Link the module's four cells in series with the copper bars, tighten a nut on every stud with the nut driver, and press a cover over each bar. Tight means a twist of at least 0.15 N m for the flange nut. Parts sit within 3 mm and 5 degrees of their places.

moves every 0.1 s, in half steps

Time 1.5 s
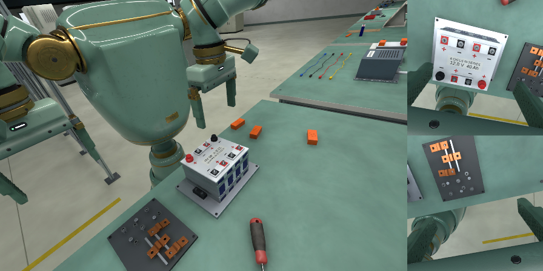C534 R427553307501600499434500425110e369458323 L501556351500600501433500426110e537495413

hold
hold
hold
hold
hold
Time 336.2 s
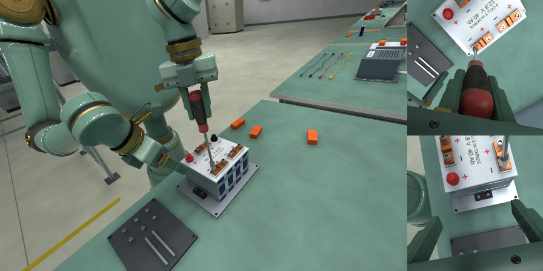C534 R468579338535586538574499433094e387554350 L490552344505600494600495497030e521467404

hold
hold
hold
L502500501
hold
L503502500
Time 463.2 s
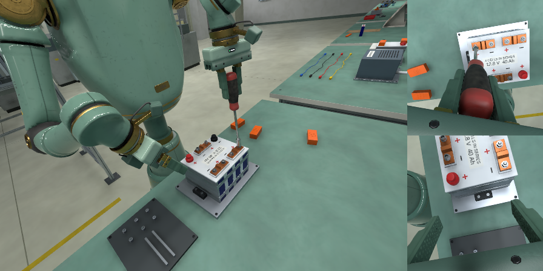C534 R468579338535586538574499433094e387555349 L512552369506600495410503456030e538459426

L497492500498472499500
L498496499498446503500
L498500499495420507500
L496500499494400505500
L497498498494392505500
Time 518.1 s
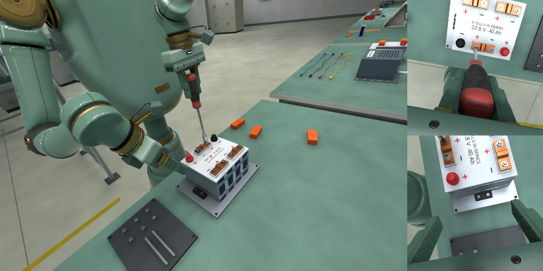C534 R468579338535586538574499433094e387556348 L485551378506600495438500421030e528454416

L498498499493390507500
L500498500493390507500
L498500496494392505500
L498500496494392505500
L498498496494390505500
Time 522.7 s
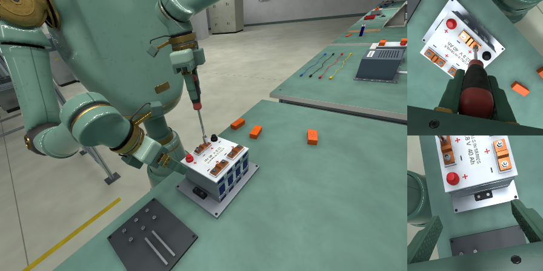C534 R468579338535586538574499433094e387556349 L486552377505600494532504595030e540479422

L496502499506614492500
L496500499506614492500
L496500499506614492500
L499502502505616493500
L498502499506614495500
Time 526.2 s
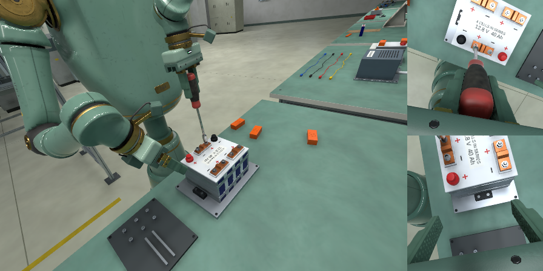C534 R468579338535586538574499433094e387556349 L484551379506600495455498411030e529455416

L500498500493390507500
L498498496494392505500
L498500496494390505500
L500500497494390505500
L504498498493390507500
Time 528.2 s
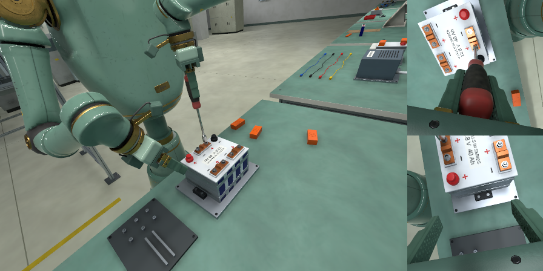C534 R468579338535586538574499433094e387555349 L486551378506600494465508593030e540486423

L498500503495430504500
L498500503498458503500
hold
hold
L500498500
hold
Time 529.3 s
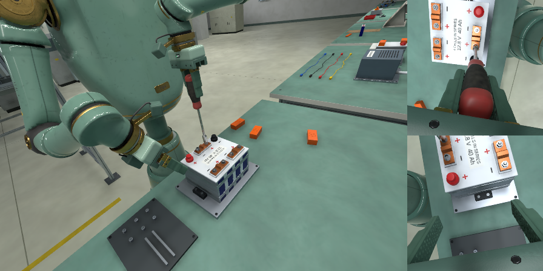C534 R468579338535586538574499433094e387555349 L486552378506600494436508576030e541489424

L501500498
L503502500
L503502500
L500502497501508498500
L502502497501520498500
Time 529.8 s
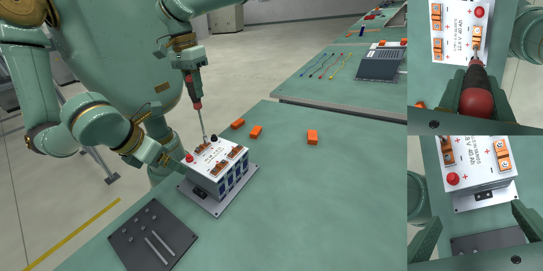C534 R468579338535586538574499433094e387555349 L487552378506600494437508577030e541489424

L504502498501534498500
L502502497502544497500
L500500500502556494500
L502500501502568494500
L501502498505586493500
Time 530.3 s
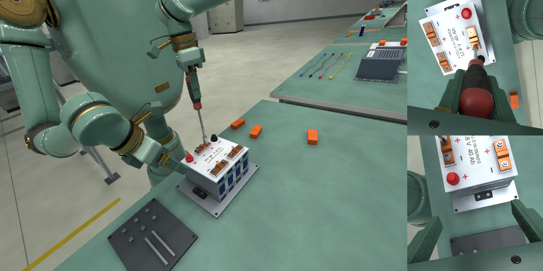C534 R468579338535586538574499433094e387555349 L487552377506600494476508597030e541485423

L500502497507604493500
L499500502506612492500
L499500502506614492500
L499502502506614492500
L497500498507616493500
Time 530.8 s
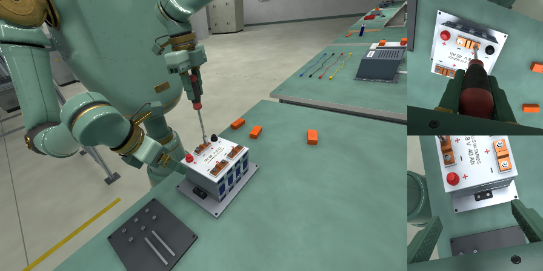C534 R468579338535586538574499433094e387555349 L486552377505600494568501573030e539475421

L497500498507614493500
L497500498507614493500
L496502502506614492500
L495500504506614492500
L497500500507614493500
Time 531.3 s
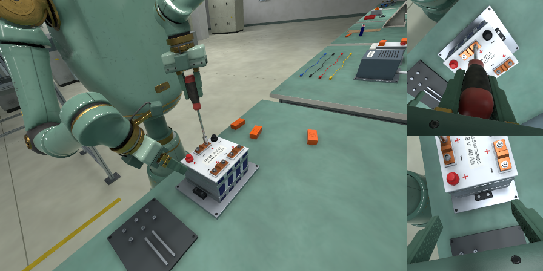C534 R468579338535586538574499433094e387555349 L485552377505600494598494480030e535467418

L499500502507616493500
L499500502507616493500
L498500506506614492500
L499500504506614492500
L499502504506614492500
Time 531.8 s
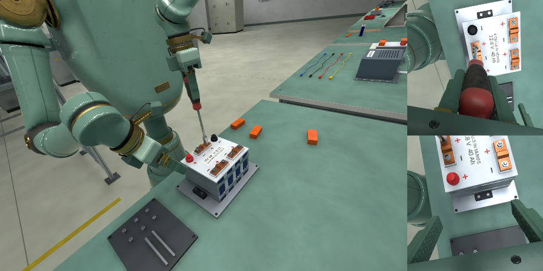C534 R468579338535586538574499433094e387555349 L484552378505600494532493405030e532460417

L503500502507614493500
L503500502507614493500
L502500504506614492500
L503502502506616492500
L503500502506616492500
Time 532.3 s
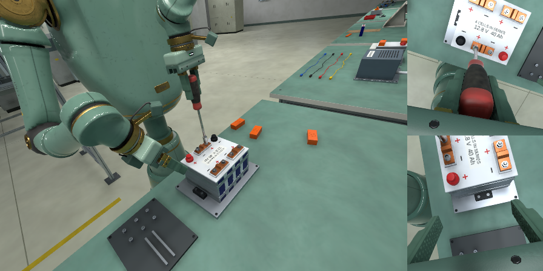C534 R468579338535586538574499433094e387555349 L485552379505600495435500424030e528454416

L503500500506612492500
L503500500505596493500
L503500500503574495500
L500502500501542496500
L500502500500516497500
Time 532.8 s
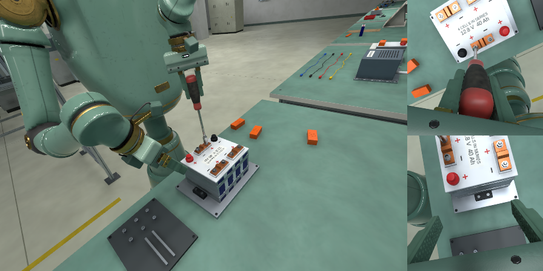C534 R468579338535586538574499433094e387555349 L486552379506600495401505489030e526451415

hold
hold
L501496498500492500500
L497494500498486499500
L497494500498488499500
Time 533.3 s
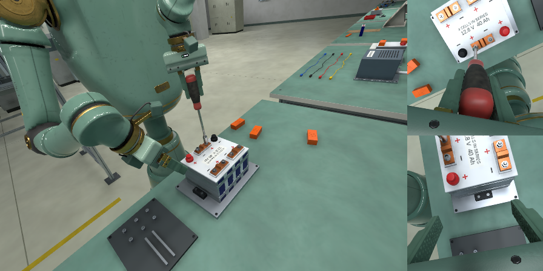C534 R468579338535586538574499433094e387555349 L486552378506600495401506486030e526451415

L502494501499490502500
L502496501498472503500
L497498500496446502500
L494500501495418504500
L494500501494400505500
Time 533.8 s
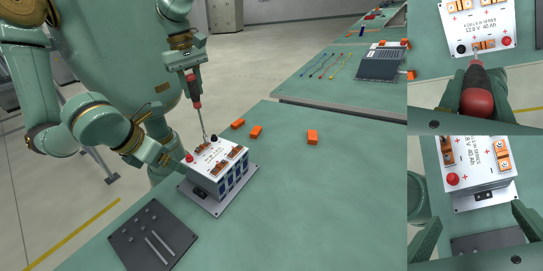C534 R468579338535586538574499433094e387555349 L485551379507600495413503451030e527452416

L496498499493392507500
L498498499493392507500
L502500497494392508500
L501500496494390508500
L497500498494390505500
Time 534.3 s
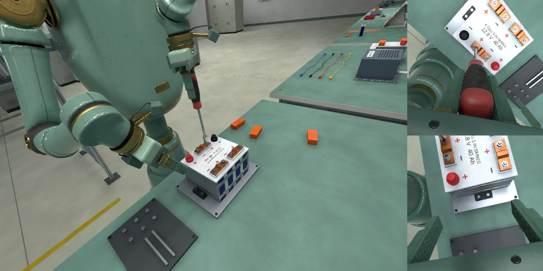C534 R468579338535586538574499433094e387555349 L485552378505600495493496400030e531458417

L500498497494390505500
L501498498494390505500
L501498498494390505500
L501498498494390505500
L503498500493390507500
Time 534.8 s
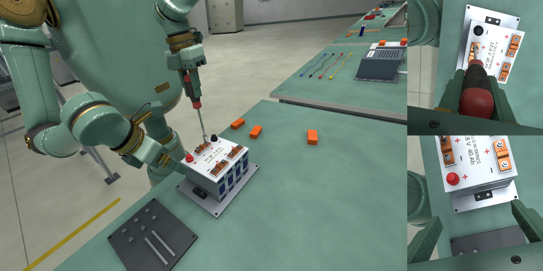C534 R468579338535586538574499433094e387555349 L485551377505600495580493440030e534464418

L504498501493390507500
L502498501494392505500e509520504
L502498501494390505500
L500498500494390505500
L499500502494390505500
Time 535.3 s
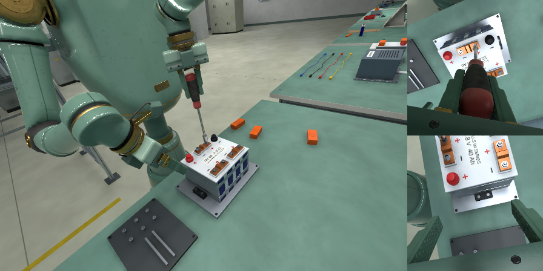C534 R468579338535586538574499433094e387555350 L485551377505600494594497534030e537471420

L502498501494390505500
L502500504494390505500
L503500507493390507500
L501500506493390507500
L499498502495390507500
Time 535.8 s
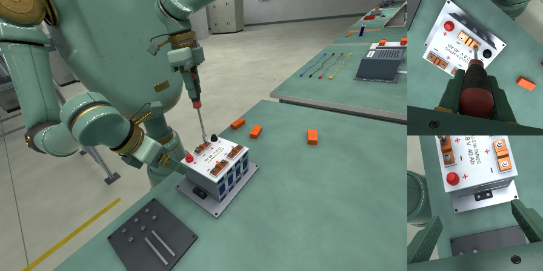C534 R468579338535586538574499433094e387555349 L486551378506600493523505597030e540480423

L499500502495390507500
L498500503494392505500e504532505
L499500504494408505500
L499498504495428504500
L500498503498460503500
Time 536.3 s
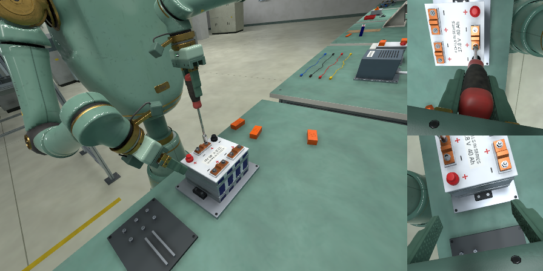C534 R468579338535586538574499433094e387555349 L486551378506600494441509580030e541488424

hold
L497500500500498500500
hold
hold
L500498500
L500500500
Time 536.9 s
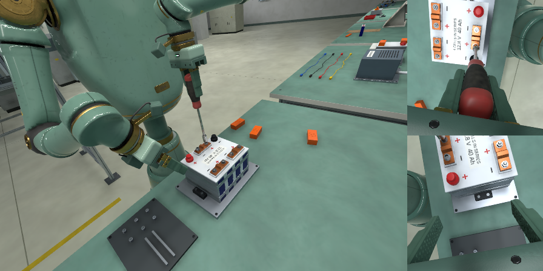C534 R468579338535586538574499433094e387555349 L486551378506600494436509576030e541489424

hold
L500502500
L500502500
L500504500
L501504498
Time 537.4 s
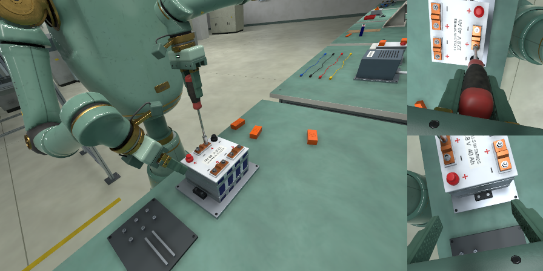C534 R468579338535586538574499433094e387555349 L486552378506600494436509576030e541490424

L501502498
L501502498
L504502498500508500500
L503502495501520498500
L505502496501534498500
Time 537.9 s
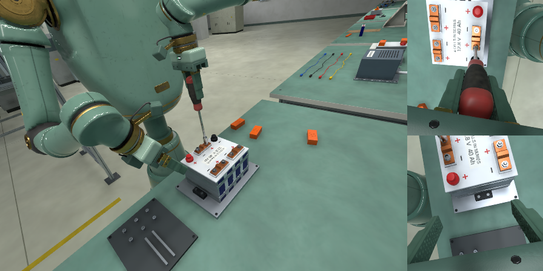C534 R468579338535586538574499433094e387555349 L487553378505600495441507580030e541490424

L501500498501544496500
L503500500501556496500
L501500498502566494500
L500502497503584492500
L497502498504602491500
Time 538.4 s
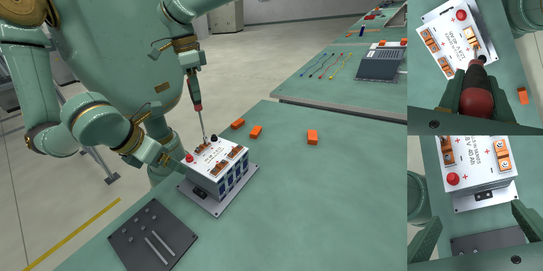C534 R468579338535586538574499433094e387555349 L487553377505600494492506599030e541484423

L496504499504612491500
L497502498506614492500
L499502502505614493500
L501502498506612495500
L497502500506614492500
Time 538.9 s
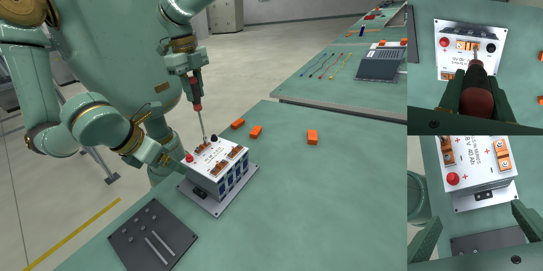C534 R468579338535586538574499433094e387555349 L486553377504600494581500559030e538475421

L497502500506614492500
L497502500506614492500
L497502500506614492500
L497502500506614492500
L499502502506614492500
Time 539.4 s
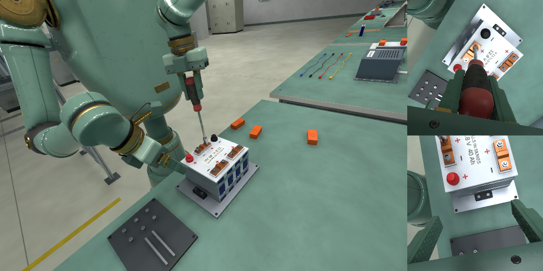C534 R468579338535586538574499433094e387555349 L485553377504600495592494461030e535467418

L498502503506614492500
L498502503506614492500
L498502503506614492500
L498502503506612492500
L499502504506614492500
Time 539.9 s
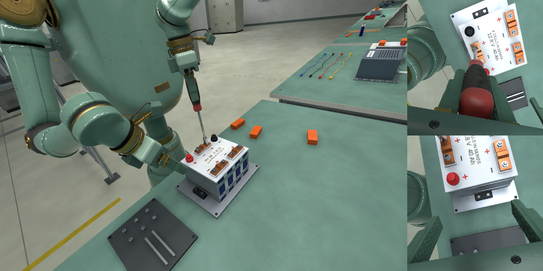C534 R468579338535586538574499433094e387555349 L485553378505600495515494401030e531459416

L502502501507614493500
L502502501507614493500
L504502505505610493500
L503502502503584495500
L500502500503556495500
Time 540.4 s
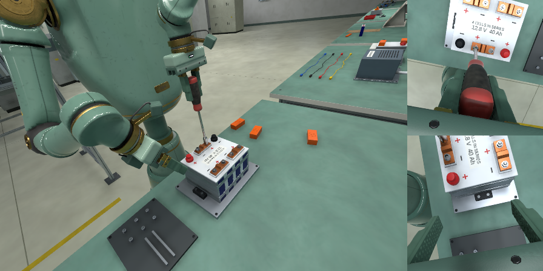C534 R468579338535586538574499433094e387555349 L485553378505600495429500430030e528454415

L498502499503542495500
L500498500500500500500
hold
hold
hold
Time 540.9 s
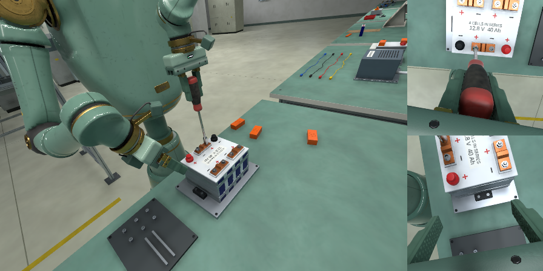C534 R468579338535586538574499433094e387555349 L486553378505600495423501436030e528454415

hold
hold
L500500500500506500500
L502502501500512500500
L498504499501518498500
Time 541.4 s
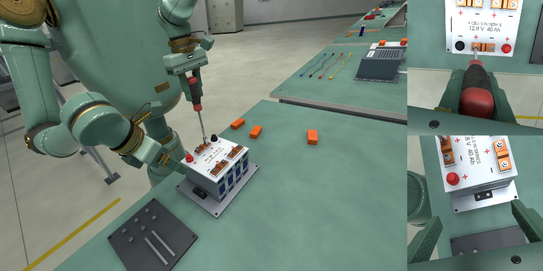C534 R468579338535586538574499433094e387555349 L486553378505600495421501439030e528454415

L500506500501520498500
L500504500501520498500
L502504501500520500500
L500500500500496500500
hold
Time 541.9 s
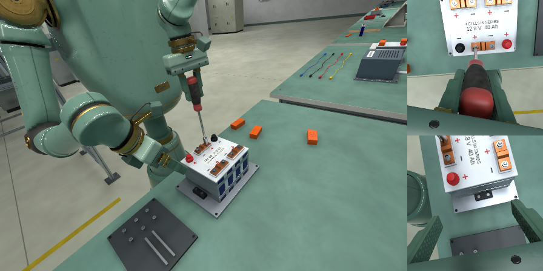C534 R468579338535586538574499433094e387555349 L486553378506600495415502447030e527453415

hold
hold
hold
L502492501499494502500
L500484500499488502500
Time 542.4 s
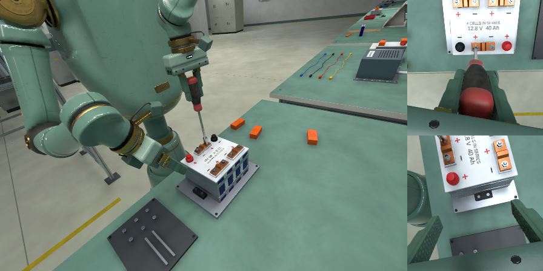C534 R468579338535586538574499433094e387555349 L486553378505600496418502443030e527454415

L499478502
L495480504498492499500
L496488502497476500500
L497496500496452502500
L500498497497428505500
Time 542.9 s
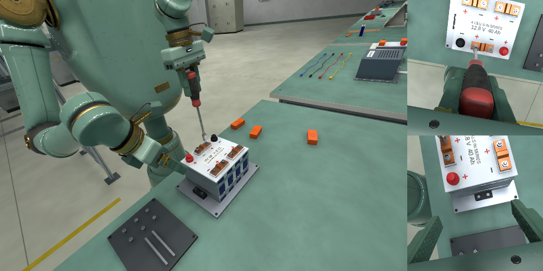C534 R468579338535586538574499433094e387555349 L485550379506600495435500424030e528452417

L495498494497412505500
L493498495494404505500
L493500493494402505500
L491498491494402505500
L491498489494402505500
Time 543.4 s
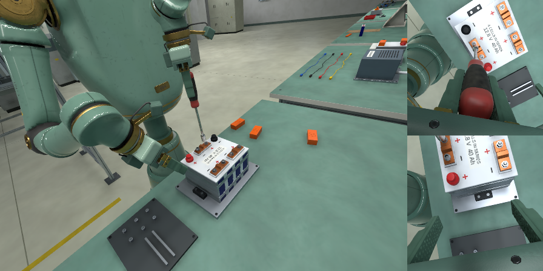C534 R468579338535586538574499433094e387555349 L483550376505600495517494402030e529456416

L491500489494402505500
L489500488494402505500
L488500489494400505500
L489498488494400505500
L493498485495402507500
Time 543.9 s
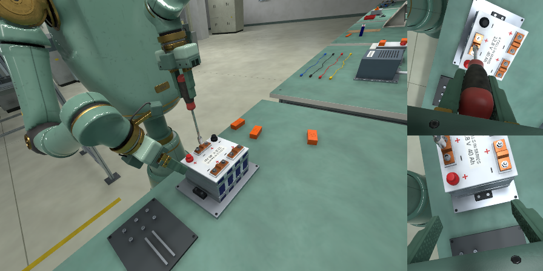C534 R468579338535586538574499433094e387555349 L480550373505600494587493452030e530462414

L493498485495402507500
L492498490494402505500
L493498493494402505500
L495500494494402505500
L495500497494400505500e502518497
